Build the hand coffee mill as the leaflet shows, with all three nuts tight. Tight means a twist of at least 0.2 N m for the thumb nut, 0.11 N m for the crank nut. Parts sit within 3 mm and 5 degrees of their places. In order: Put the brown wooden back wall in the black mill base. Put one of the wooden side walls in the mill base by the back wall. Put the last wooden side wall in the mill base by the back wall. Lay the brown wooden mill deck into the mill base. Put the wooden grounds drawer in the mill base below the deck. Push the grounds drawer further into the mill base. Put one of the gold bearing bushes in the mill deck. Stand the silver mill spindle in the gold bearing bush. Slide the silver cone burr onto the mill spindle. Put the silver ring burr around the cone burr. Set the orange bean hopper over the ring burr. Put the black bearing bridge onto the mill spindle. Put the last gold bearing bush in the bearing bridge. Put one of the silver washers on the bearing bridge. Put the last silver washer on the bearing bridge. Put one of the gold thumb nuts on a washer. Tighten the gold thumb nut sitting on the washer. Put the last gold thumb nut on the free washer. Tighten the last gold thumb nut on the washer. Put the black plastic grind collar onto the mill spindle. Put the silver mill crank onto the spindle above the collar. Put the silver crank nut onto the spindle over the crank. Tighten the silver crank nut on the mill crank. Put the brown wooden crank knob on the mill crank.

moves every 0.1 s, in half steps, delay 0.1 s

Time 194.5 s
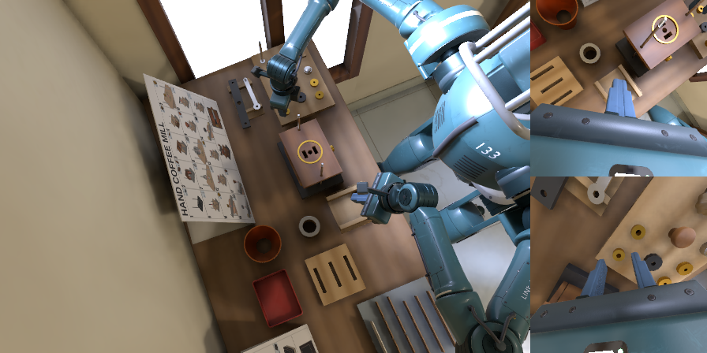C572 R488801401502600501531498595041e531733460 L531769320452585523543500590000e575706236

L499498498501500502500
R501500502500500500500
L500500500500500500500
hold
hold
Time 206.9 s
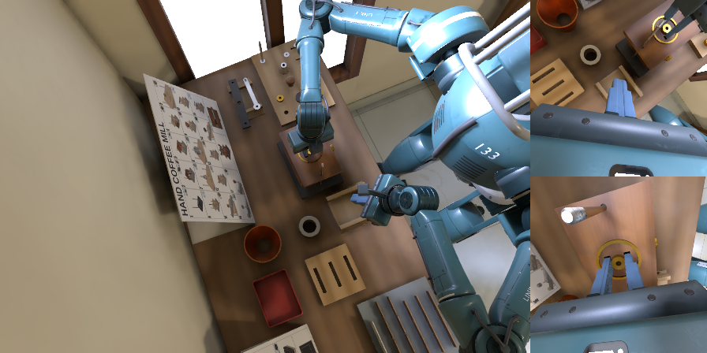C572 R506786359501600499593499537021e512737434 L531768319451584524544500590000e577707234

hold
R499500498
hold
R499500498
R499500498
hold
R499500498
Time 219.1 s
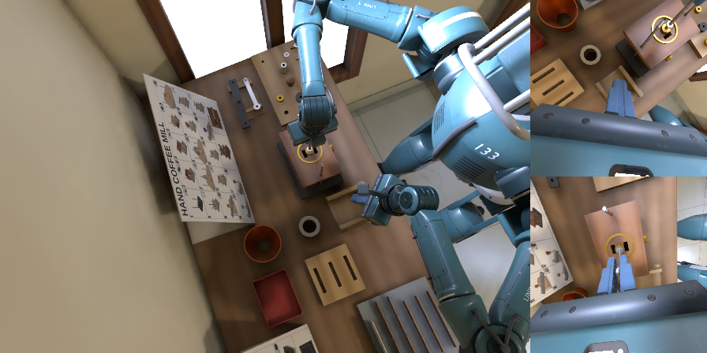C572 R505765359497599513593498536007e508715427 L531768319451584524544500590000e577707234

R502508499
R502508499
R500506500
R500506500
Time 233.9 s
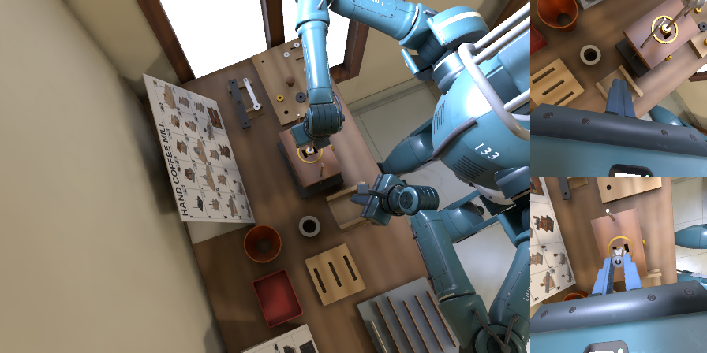C572 R506760358492597524593499537017e510697420 L531768319451584524544500590000e577707234

R500510500
R500510500
R500510500
R500510500
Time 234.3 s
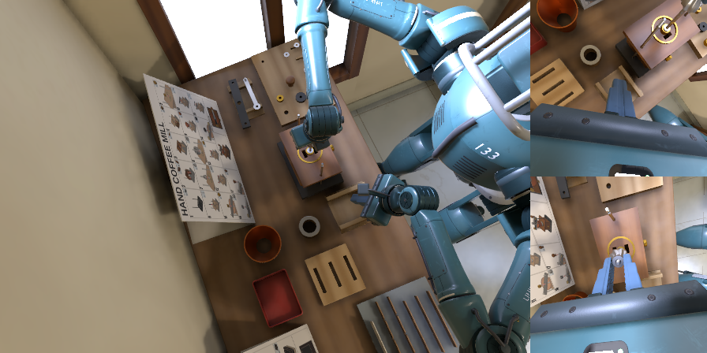C572 R506762358492597524593499537017e510699420 L531768319451584524544500590000e577707234

R500512500
R499512498
R499510498
R500510500
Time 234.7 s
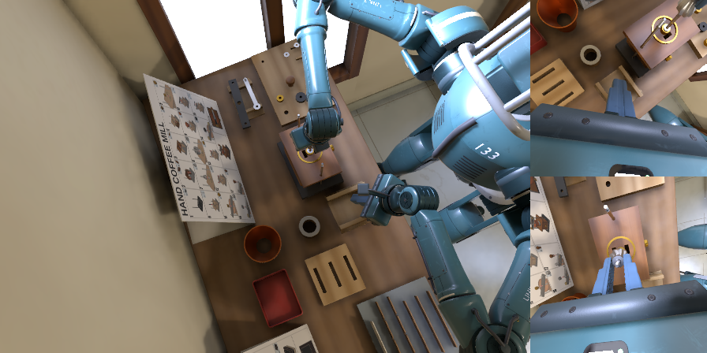C572 R506765358492597524593499537017e509700420 L531768319451584524544500590000e577707234

R501512502
R501512502
R500510500
R500510500
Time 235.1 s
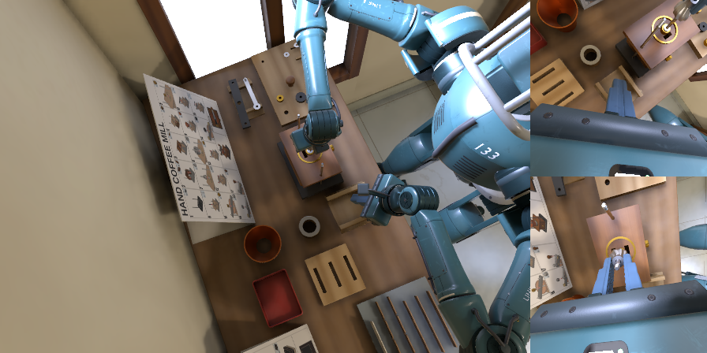C572 R506767359492597524593499537017e509701420 L531768319451584524544500590000e577707234

R502510499
R502510499
R500510500
R500510500
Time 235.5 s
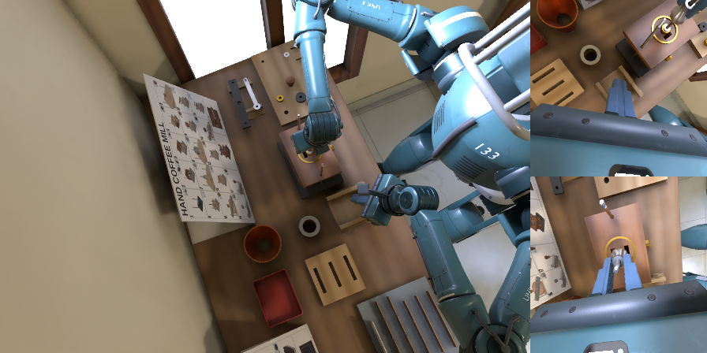C572 R506769358492597524593499537017e508702419 L531768319451584524544500590000e577707234

R500510500
R500510500
R500512500
R500512500
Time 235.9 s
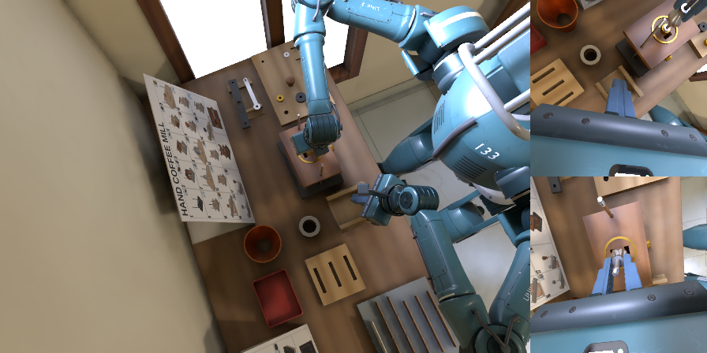C572 R506772358492597524593499537017e508703419 L531768319451584524544500590000e577707234

R500512500
R500512500
R500512500
R500510500
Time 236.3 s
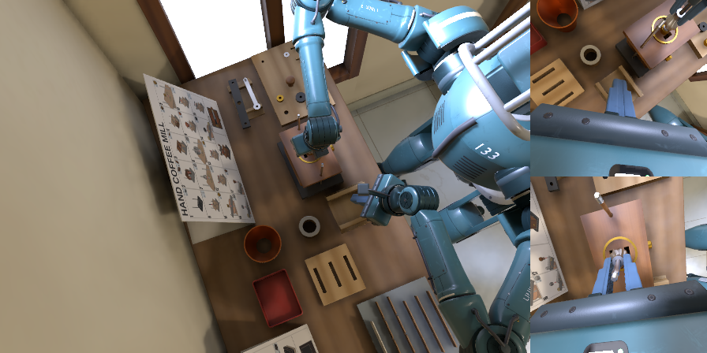C572 R506775359492597524593499537017e507705419 L531768319451584524544500590000e577707234

R498510501
R498510501
R498510501
R500510500e500498496
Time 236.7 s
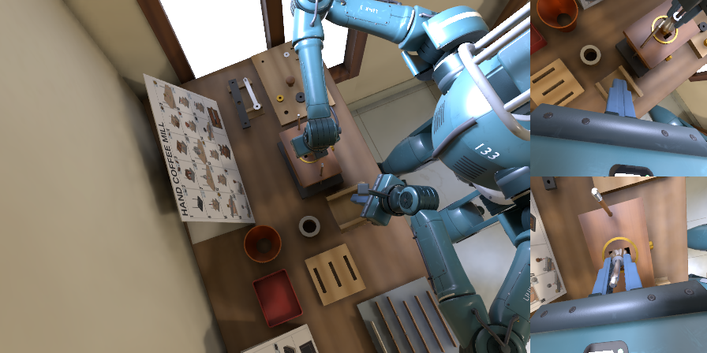C572 R506777359492597524593499537017e507706419 L531768319451584524544500590000e577707234

R500510500
R500506500
R500500500
hold
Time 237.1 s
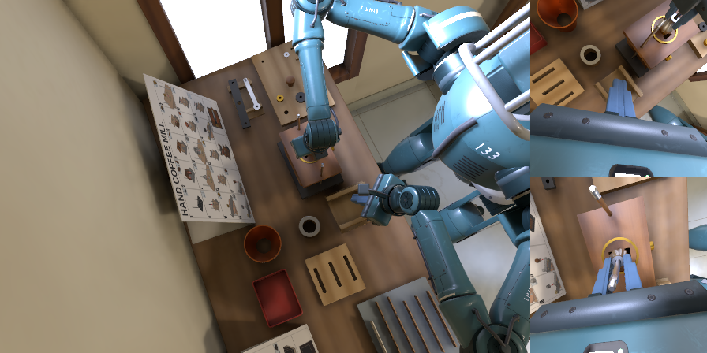C572 R506778359492597524593499537017e507706418 L531768319451584524544500590000e577707234

hold
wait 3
R500500500500500500514
R500500500500500500513
hold
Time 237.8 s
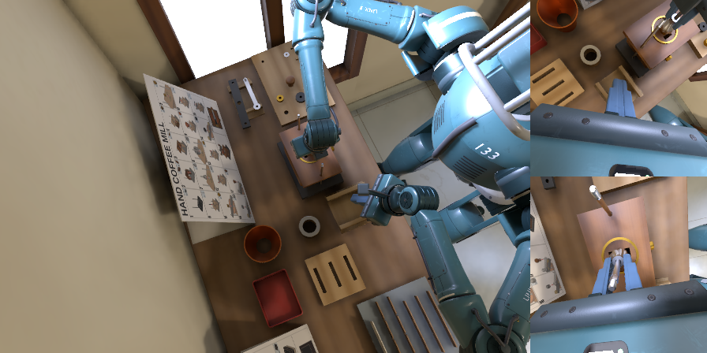C572 R506778359492597524593499537018e507706418 L531768319451584524544500590000e577707234

hold
hold
hold
R500490500 L497502499500498500507
R499476503 L496502500500494500511
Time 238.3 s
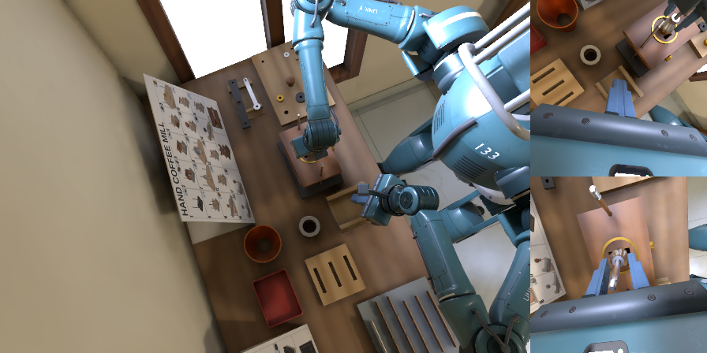C572 R506778359492597524593499537030e507706418 L531768319451584524544500590000e577707234

R497458506 L492504498500490500500
R495442512 L488506495501486502507
R494432517 L486510492501482502500
R492430523 L484512493500482500507
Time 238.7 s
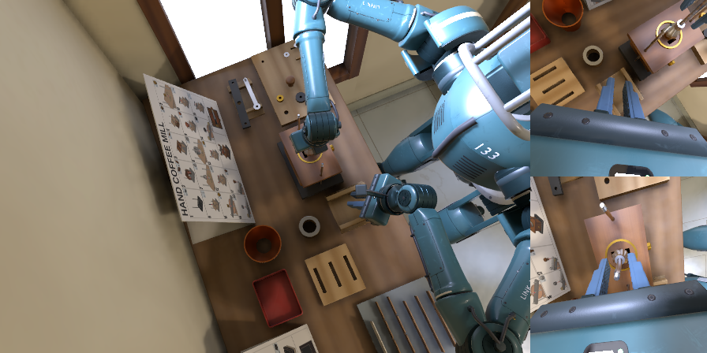C572 R505769360492597524593499537030e509702421 L529769319449584521538500593018e575707235

R483446531496502498500 L483512494498482501500
R469464538494502497500 L484512493499480503507
R453482547493502495500 L483512494501480502500
R444492551491502496500 L483512494500482500507
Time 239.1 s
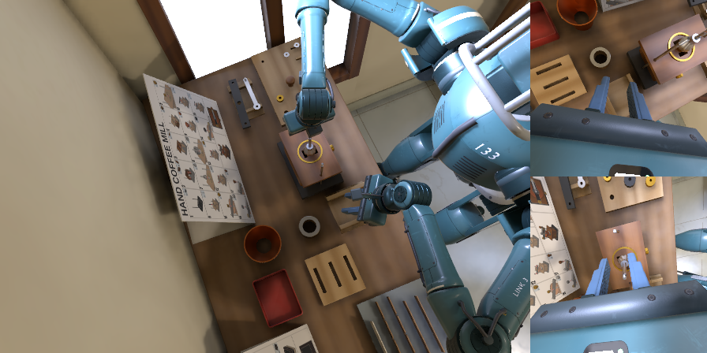C572 R501757367493598521593499536030e513699430 L525772317446583513524500597032e572709238

R441498554489504497500 L483512494500482500500
R443500553488504495500e522514547 L482512492501482502507
R446506551491502496500 L484512493501482502500
R449514548492502498503 L484512493498482501507
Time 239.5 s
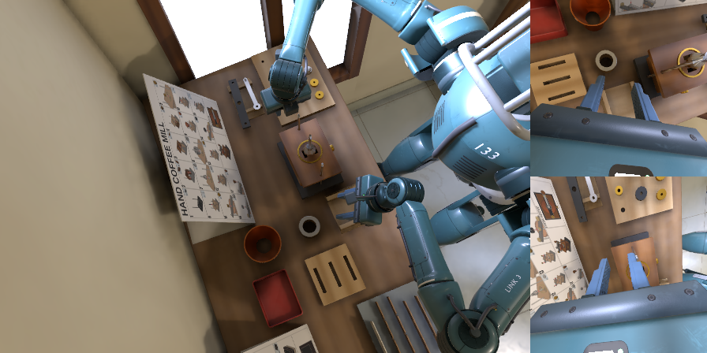C572 R489756378497599513594498534030e517704441 L521774316444583506510500599046e569711240

R451528547492502498500 L484512496498482501500
R451536544495502499500 L485512497501480502507
R450538545497504499500 L484512493501480502500
R447538544496504500503 L482514492501482502505
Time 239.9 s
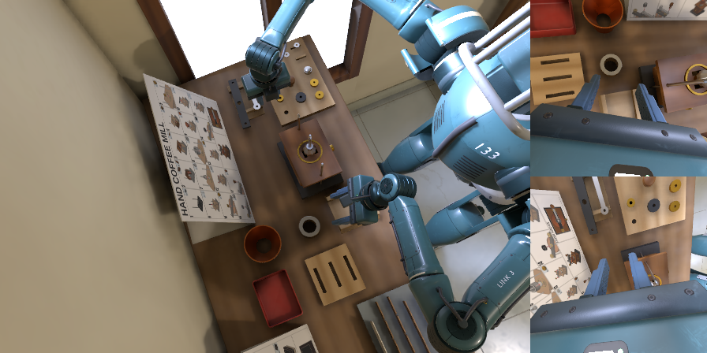C572 R478762388500600507594498533033e520708447 L518777314443582498496500600061e565713244

R447540544495502499500 L478522494500482500500
R449542543495502499500 L475530496498482501504
R449540543496502500500 L471532494499482503500
R450538542496502500504 L473534493501482502505
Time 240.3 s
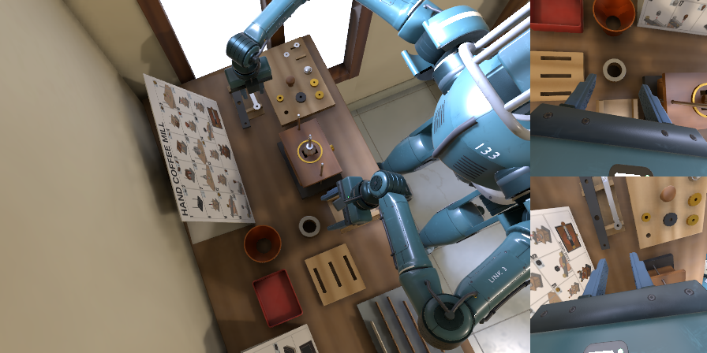C572 R466770398501600503595498531036e520713448 L513782313444582490482500598070e561717248

R452538537496502500500 L473534493500482500500
R456542532496502500500 L474536494498482501503
R468554521497502499500e489512485 L475536493499484503500
R483566510 L478538494501488502500
